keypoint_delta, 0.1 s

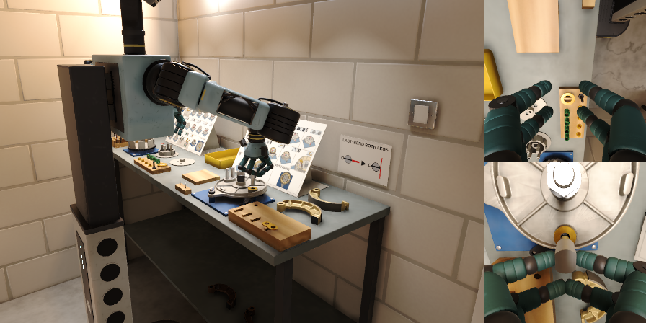R 51 427 1219, 0 100 -1, 80 0 60, 14, tips 19 -15 108, 19 15 108, -19 6 108, -19 -6 108. L -300 327 1526, -1 100 0, -81 0 -59, 32, tips 19 24 131, 19 -24 131, -19 -24 131, -19 23 131. Base. Camera 527, 0 29 96, 100 0 0

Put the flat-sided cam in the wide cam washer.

R500505498512499511490499494t500504497i500493495m500494496r500506496 L500500500t500501500i500500500m500499500r500501500 B500500500
